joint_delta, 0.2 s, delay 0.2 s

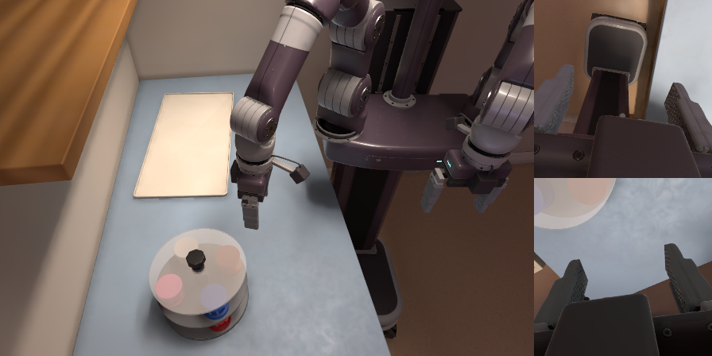R joints 38 -1 35 101 0 45 64, 323 -394 279, 0 0 -100, -98 20 0, 80. L joints -34 -5 38 90 0 56 34, 350 -7 323, 0 0 -100, 0 -100 0, 94. Torso joints 774. Base. Camera 798 -370 853, -70 0 -72, -1 100 0

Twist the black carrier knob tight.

done
